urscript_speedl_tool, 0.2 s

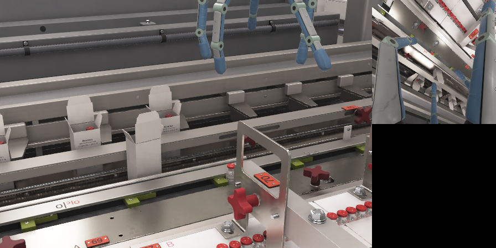R 96 165 692, -4 100 0, -98 -4 -19, 133, tips 0 -77 192, 138 -45 166, 41 57 192, -41 57 192, -138 -45 166. Camera 381, 0 36 93, 100 1 0

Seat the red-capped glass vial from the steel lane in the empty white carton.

speedl(in_tool([-0.014, 0.018, 0.004, -0.06, -0.01, 0.34]), a=5)
rq_move(94)
set_thumb([0.000, 0.027, 0.000])
set_index([0.000, 0.000, 0.000])
set_middle([-0.025, -0.028, 0.000])
set_ring([0.025, -0.028, 0.000])
set_little([0.000, 0.000, 0.000])
